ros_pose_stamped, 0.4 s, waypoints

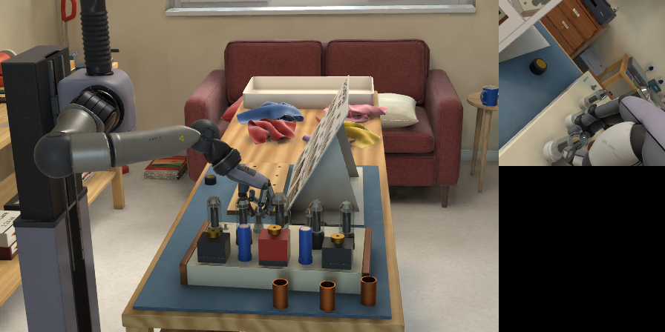R 469 -301 98, 5 2 -100, 100 0 5, 10, tips 12 29 103, 20 52 104, 5 52 105, -8 36 47. Base. Camera 669 -1846 718, -13 94 -31, 99 13 -3
pose: {position: {x: 0.4694, y: -0.3012, z: 0.0979}, orientation: {x: 0.706, y: 0.707, z: 0.023, w: 0.011}}
gripper: {position: 0.0102}
thumb: {thumb_x: 0.0116, thumb_y: 0.0294, thumb_z: 0.1032}
index: {index_x: 0.0198, index_y: 0.0519, index_z: 0.1045}
middle: {middle_x: 0.0052, middle_y: 0.0525, middle_z: 0.1046}
ring: {ring_x: -0.0083, ring_y: 0.0359, ring_z: 0.0465}
base: {forward: 0.0000, left: 0.0000, turn_left: 0.000}

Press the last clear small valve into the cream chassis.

pose: {position: {x: 0.4690, y: -0.3012, z: 0.0945}, orientation: {x: 0.707, y: 0.707, z: 0.020, w: 0.007}}
gripper: {position: 0.0000}
thumb: {thumb_x: 0.0122, thumb_y: 0.0317, thumb_z: 0.1023}
index: {index_x: 0.0193, index_y: 0.0509, index_z: 0.1040}
middle: {middle_x: 0.0052, middle_y: 0.0515, middle_z: 0.1041}
ring: {ring_x: -0.0083, ring_y: 0.0360, ring_z: 0.0469}
base: {forward: 0.0001, left: 0.0000, turn_left: 0.000}
